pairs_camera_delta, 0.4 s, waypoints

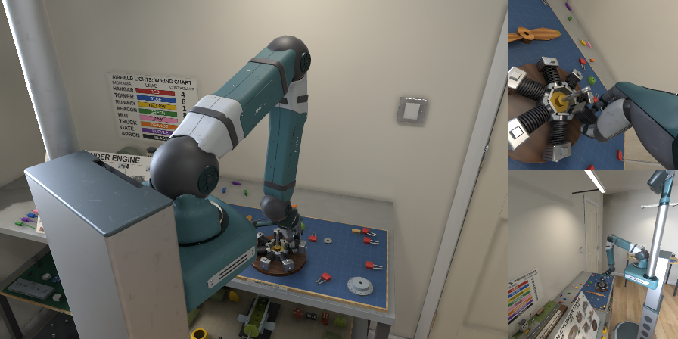R 126 226 1121, 23 89 39, 33 -45 83, 11, tips 16 29 124, 17 65 125, 6 45 63. Base. Camera 794, -1 -89 -47

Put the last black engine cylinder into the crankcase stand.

position x=+1 y=+6 z=+3 rotation rx=+0.5 ry=+0.5 rz=+0.5 grip=-11 thumb thumb_x=+4 thumb_y=+23 thumb_z=-7 index index_x=+3 index_y=-23 index_z=-8 middle middle_x=+0 middle_y=+1 middle_z=+0 | base forward=+0 left=+0 turn_left=+0.0
